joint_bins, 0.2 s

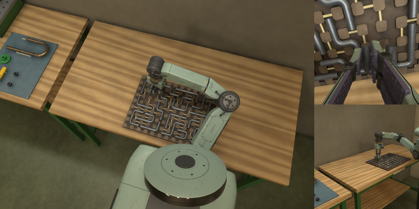R joints 24 106 -72 109 -68 102 -79, 589 241 68, 0 -1 -100, 19 98 -1, 13. Torso joints 579. Base. Camera 8 12 1332, 36 15 -92, 31 -95 -3

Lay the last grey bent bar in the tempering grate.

124 127 131 140 129 126 123 1 128 128 128 128
